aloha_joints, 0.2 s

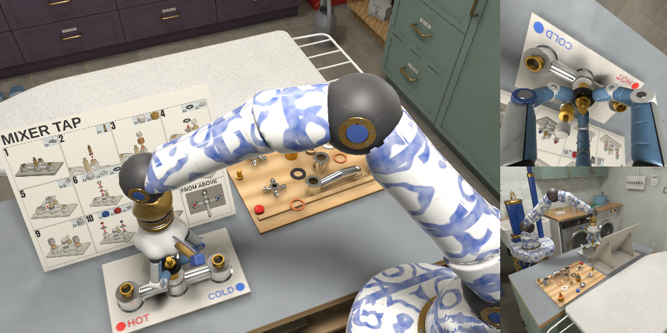R joints -42 40 18 85 -14 57 -25, 367 430 89, 0 0 -100, 2 100 0, 30, tips 0 -25 133, 20 11 133, -19 10 133. Torso joints 532. Base. Camera -121 432 853, 64 -22 -73, -35 -94 -3
[-0.740, 0.700, 0.317, 1.488, -0.244, 0.992, -0.435, 0.21, 0.000, -0.025, 0.133, 0.020, 0.011, 0.133, -0.019, 0.010, 0.133, 0.532, 0.000, 0.000, 0.000]

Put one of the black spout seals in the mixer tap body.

[-0.743, 0.723, 0.311, 1.499, -0.251, 0.958, -0.429, 0.11, 0.000, -0.018, 0.130, 0.012, 0.004, 0.128, -0.009, 0.006, 0.127, 0.532, 0.000, 0.000, 0.000]
